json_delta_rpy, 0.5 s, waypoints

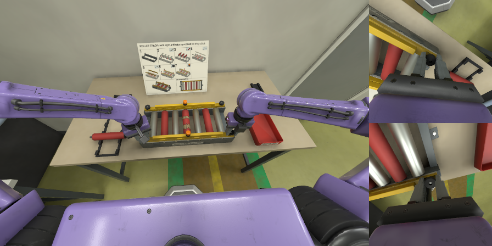R 382 -243 102, 0 0 -100, -10 -100 0, 27. L 378 166 102, -1 0 -100, -37 93 0, 25. Base. Head -4 57. Camera 119 -5 613, 54 -3 -84, -6 -100 0

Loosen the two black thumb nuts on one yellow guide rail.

{"right": {"position": {"x": 0.1, "y": 0.0, "z": 0.0}, "rotation": {"roll": 0.0, "pitch": 0.0, "yaw": 68.1}, "grip": 0.00}, "left": {"position": {"x": 1.4, "y": 0.6, "z": 0.0}, "rotation": {"roll": 0.0, "pitch": -0.1, "yaw": 67.6}, "grip": 0.00}}
